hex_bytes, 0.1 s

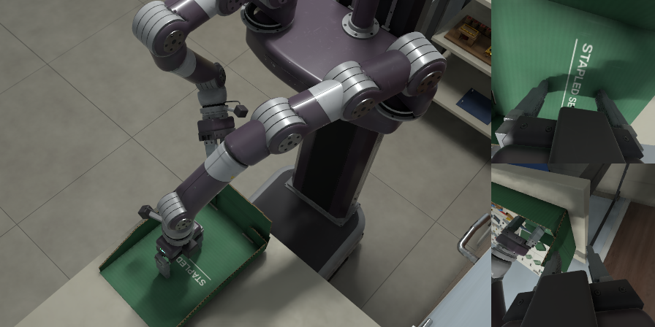R 8 1256 803, 17 60 -78, 55 60 58, 50. L -84 1317 592, 0 100 0, -67 0 -74, 94. Base. Camera 2192, 4 84 55, 100 -5 0

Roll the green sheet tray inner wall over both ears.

7F97D38177DB86B83B780800800800800800800000800800800
